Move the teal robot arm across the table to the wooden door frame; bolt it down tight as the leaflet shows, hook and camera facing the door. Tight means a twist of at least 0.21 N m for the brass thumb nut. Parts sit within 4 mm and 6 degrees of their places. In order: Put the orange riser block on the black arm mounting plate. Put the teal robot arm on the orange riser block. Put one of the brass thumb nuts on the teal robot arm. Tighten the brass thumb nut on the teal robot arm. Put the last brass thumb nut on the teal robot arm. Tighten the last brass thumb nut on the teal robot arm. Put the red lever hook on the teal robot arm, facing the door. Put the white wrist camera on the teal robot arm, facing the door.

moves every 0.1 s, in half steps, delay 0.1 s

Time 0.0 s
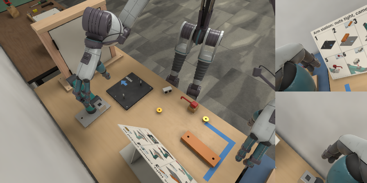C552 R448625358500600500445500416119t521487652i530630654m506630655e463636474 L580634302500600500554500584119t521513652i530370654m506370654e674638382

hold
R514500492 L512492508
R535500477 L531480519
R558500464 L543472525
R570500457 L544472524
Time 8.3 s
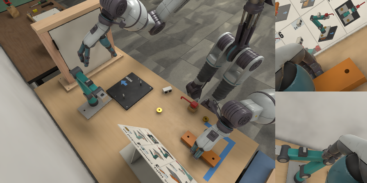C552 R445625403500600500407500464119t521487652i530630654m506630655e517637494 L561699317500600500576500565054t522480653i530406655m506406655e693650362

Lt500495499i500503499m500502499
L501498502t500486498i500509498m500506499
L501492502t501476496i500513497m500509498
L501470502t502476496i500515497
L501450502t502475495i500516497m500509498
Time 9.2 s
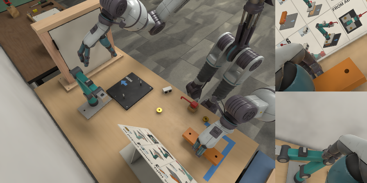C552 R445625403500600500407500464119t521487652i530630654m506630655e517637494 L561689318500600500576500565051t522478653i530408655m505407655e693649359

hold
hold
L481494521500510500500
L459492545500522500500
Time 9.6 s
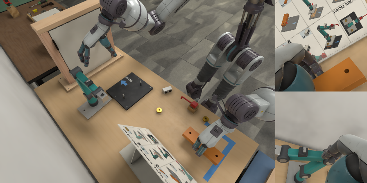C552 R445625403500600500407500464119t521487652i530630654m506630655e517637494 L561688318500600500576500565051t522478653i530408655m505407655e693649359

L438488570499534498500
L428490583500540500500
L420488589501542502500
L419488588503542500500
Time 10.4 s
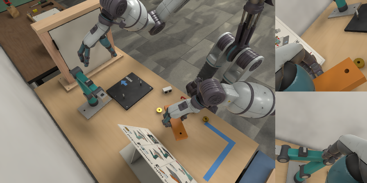C552 R445625403500600500407500464119t521487652i530630654m506630655e517637494 L532684350500600499599500516051t522478653i530408655m505407655e671654344

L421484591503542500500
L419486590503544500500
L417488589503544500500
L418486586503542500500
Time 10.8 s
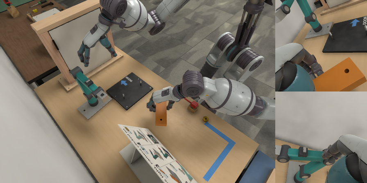C552 R445625403500600500407500464119t521487652i530630654m506630655e517637494 L515681368500600499599499486051t522478653i530408655m505407655e651656339

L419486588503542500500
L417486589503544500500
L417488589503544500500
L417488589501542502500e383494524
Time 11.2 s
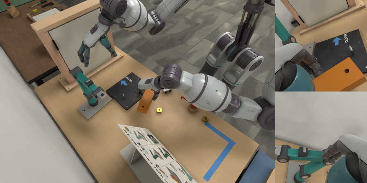C552 R445625403500600500407500464119t521487652i530630654m506630655e517637494 L499679386501600499590499457051t522478653i530408655m505407655e627656338

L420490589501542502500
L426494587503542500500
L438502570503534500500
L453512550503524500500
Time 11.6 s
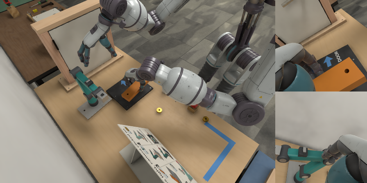C552 R445625403500600500407500464119t521487652i530630654m506630655e517637494 L483678403501600499574499433051t522478653i530408655m505407655e603654343

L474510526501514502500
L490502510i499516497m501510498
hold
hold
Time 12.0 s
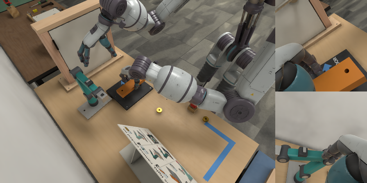C552 R445625403500600500407500464119t521487652i530630654m506630655e517637494 L478680408500600499568499426051t522478653i530408655m506407655e594652346

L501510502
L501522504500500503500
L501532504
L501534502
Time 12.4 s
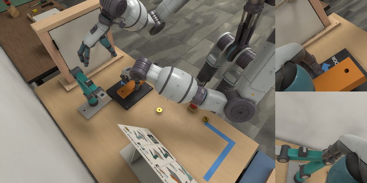C552 R445625403500600500407500464119t521487652i530630654m506630655e517637494 L479683409499600500568500426050t522478653i530408655m506407655e595652346

L500542500
L500552500
L498550501
L500538503
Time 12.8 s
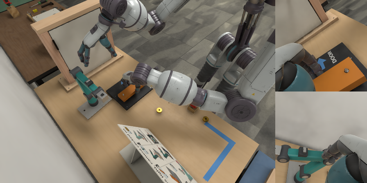C552 R445625403500600500407500464119t521487652i530630654m506630655e517637494 L479693409499600500568500426050t522478653i529408655m506407655e598654347

L501518502
hold
L502504499
hold
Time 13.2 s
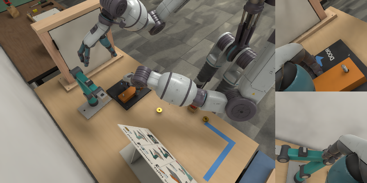C552 R446625403500600500407500464119t521487652i530630654m506630655e517637494 L479696409499600500568501426050t522478653i529408655m506408655e599654348

L500506500t501482497i500512498m500507498
L500504500t500494499i500504499m500503499
Lt500501500i500499500m500499500
hold
L500502500i500499500m500499500
Lt501500500i500499500m500499500
Lt500502500i500497500m500497500
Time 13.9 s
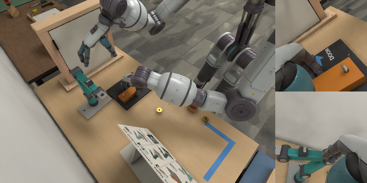C552 R445625403500600500407500464119t521487652i530630654m506630655e517637494 L478697409499600499568500426055t522481653i530406655m506406655e599655348

Lt500506500i500493500m500493500
R491500492500496500500t500502501i500498501m500497500 L502490499t500509500i500491500m500491500
R471500470500486500500t500506501i500494501m500494500 L508464494t500505500i500494500m500494500
R448498444500474500500t500509501i500491501m500491500 L519442482
R430494425500466500500t500510501i500490500m500490500 L538440464t500499500e528494468
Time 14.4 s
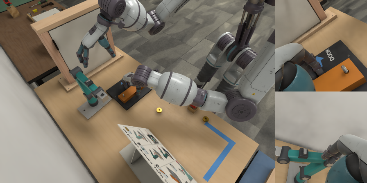C552 R443625401500600500408500460117t521489653i530626655m506627654e515636492 L479694409499600499568500426071t522488653i530397655m506397655e599654347

R421494417500464500500t500510500i500490500m500489500 L557452450500500497500
R421492417498462501500t500510500i500490500m500489500 L567464436
R430494425497466502500t500511500i500490500m500489500 L570472434
R444496442497472502500t500511500i500490500m500489500 L573480431
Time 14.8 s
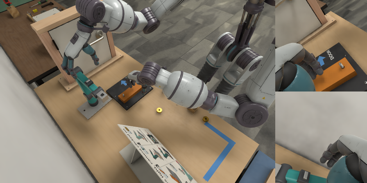C552 R428624385501600501421502439091t522502653i530613655m506614654e506625481 L489683400499600499568500426070t522487653i530397655m506397655e607653339

R463498460497482502500t500511500i500490500m500489500 L573482434
R482500484t500510500i500490500m500489500 L570482434
R496500495498498501500t500503500i500496500m500495500 L564484442e566482458
Rt500502500i500496500m500496500 L551486455
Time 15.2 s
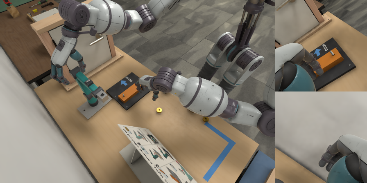C552 R420623376500600501430501428064t522515653i530600655m506600655e501618475 L504679386499600499568500426070t522487653i530397655m506397655e622649327

Rt500502500 L535490470
R498502501t500501500m500499500 L518496483500500497500
Rt500506499i500495499m500498499
Rt500502500i500500499m499500500
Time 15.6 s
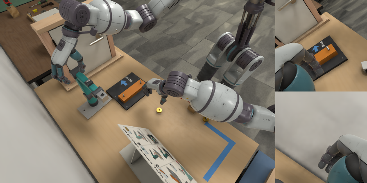C552 R420623376500600500431500428058t522518653i530596655m506596655e501619475 L512677379499600500568500426070t522487653i530397655m506397655e630647322

Ri500501500m500501500
R502500512m500501500
R504502537500498500500
R503504559
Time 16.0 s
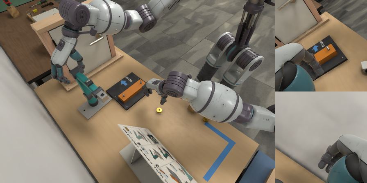C552 R420623377500600500430500428056t522520653i530596654m506596654e501619475 L511677379500600500568500426070t522487653i530397655m506397655e630647322

R503502564
R503500549
R503500526
hold
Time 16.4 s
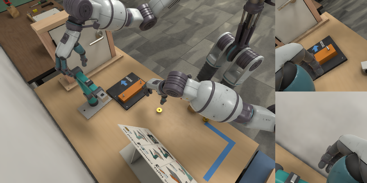C552 R421623387500600500431500428056t522520653i530596655m506596654e503622484 L511677379500600500568500426070t522487653i530397655m506397655e630647322

hold
hold
R500526500
R500550500
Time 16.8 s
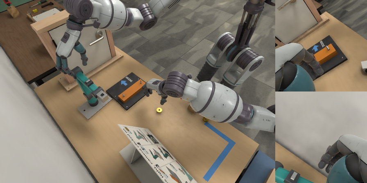C552 R421624389500600500431500427056t522520653i530596655m506596654e503622485 L512677379500600500568500426070t522487653i530397655m506397655e630647322

R501566502
R498560501
R497554500500498500500
R498550501
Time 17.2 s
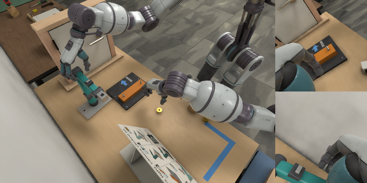C552 R421634389500600500431500428056t522520653i530596655m506596654e506626486 L511677379500600500568500426070t522487653i530397655m506397655e630647322

R500530500
R500512500
hold
hold
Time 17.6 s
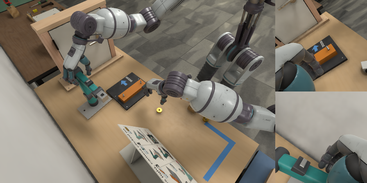C552 R421641389500600500432500427056t522520653i530596655m506596654e508628487 L511677379500600500568500426070t522487653i530397655m506397655e630647322

R500502500t500502500i500498500m500499500
R500504500t500506500i500495500m500496500
Ri500495500
Rt500505500i500495500m500496501
Rt500504500i500495500m500496501
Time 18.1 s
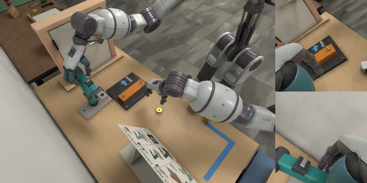C552 R421642389500600500432501427050t522523653i530593655m506594654e508628487 L512677379500600500568500426070t522487653i530397655m506397655e630647322

Rt500504500i500495500m500495500
Rt500504500i500495500m500494500
Rt500504500i500495500m500494500
Rt499505500i500495500m500495500
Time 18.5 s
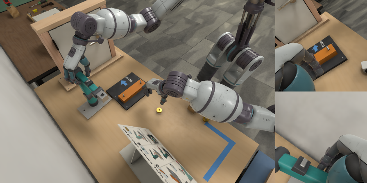C552 R421642389500600500432500427038t522529653i530586655m506588655e508628487 L512677379500600500568500426070t522487653i530397655m506397655e630647322

Rt499505500i500499500m500494500
R500500500t500505500m500499500
Rt501509497i500493498m500496498
R500498500t502519494i500485496m500493497
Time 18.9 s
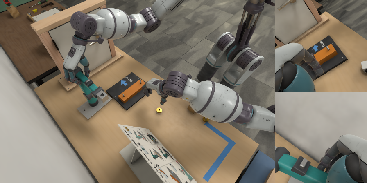C552 R421642389500600500432500427031t522533654i530584655m506584655e508628487 L512677379500600500568500426070t522487653i530397655m506397655e630647322

R500492500t503527491i500480494m500490496
R500470500
R500448500t502527492m501490497
R499432498
R502434499
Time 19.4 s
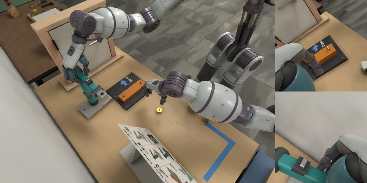C552 R421638389501600500432501427028t522534653i530582654m506583654e507627487 L511677379500600500568500426070t522487653i530397655m506397655e630647322

R502460499
hold
hold
hold
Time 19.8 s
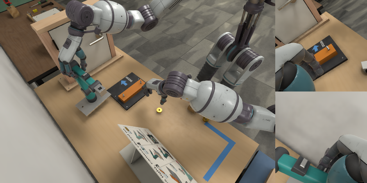C552 R420630389500600500432501427028t522534653i530582654m506583655e505624485 L511677379500600500568500426070t522487653i530397655m506397655e630647322

R512484506498484501500
R524478511498468501500
R532472515500454500500
R535472515502446499500
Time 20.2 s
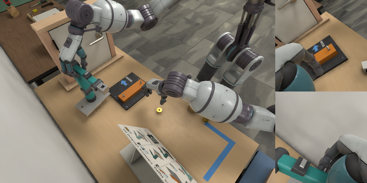C552 R422629390500600500440500420028t522534653i530582654m506583655e504624488 L511677379500600500568500426070t522487653i530397655m506397655e630647322

R537470514500442497500
R537472514499442498500
R537470514499442498500
R538468516500442497500
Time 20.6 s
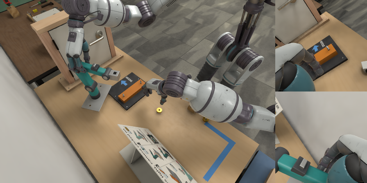C552 R429625393499600500474500403028t522534653i530582654m506583655e502620492 L511677379500600500568500426070t522487653i530397655m506397655e630647322

R538468516500444497500t503527492m500490496
R538474516500444497500
R537476514500442497500
R537476514500442497500
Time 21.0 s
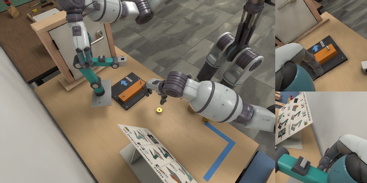C552 R436621395499600500509500400028t522534653i530582654m506583655e498616492 L511677379500600500568500426070t522487653i530397655m506397655e630647322

R537478514502442499500e475462504
R538478516502442499500e468448521
R537480517502442499500e466438527
R535482518500442497500e467434523
